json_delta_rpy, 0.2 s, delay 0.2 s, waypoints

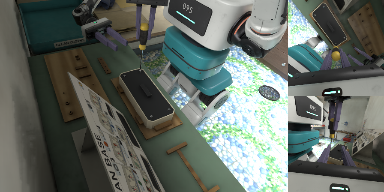R 352 -123 145, -25 97 -7, 97 25 0, 44. L 300 -40 220, 0 0 -100, 84 -54 0, 29. Base. Camera 672 467 583, -42 -52 -74, -83 55 9

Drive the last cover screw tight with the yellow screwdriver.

{"right": {"position": {"x": 0.2, "y": 0.1, "z": 0.4}, "rotation": {"roll": -0.6, "pitch": -0.5, "yaw": 0.2}, "grip": 0.34}, "left": {"position": {"x": 0.0, "y": 0.0, "z": -5.2}, "rotation": {"roll": 0.0, "pitch": 0.0, "yaw": -0.6}, "grip": 0.00}, "base": {"forward": 0.0, "left": 0.1, "turn_left": 0.0}}
